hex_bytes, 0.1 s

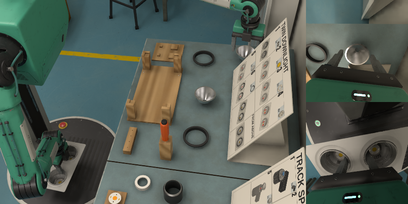R -509 1504 987, 0 100 0, 25 0 97, 55. L 301 1016 1172, 0 100 0, 93 0 -36, 87. Base. Camera 1868, -5 74 67, 100 6 0

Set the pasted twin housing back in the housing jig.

8018057F680080080097A800800800800800800369800800800
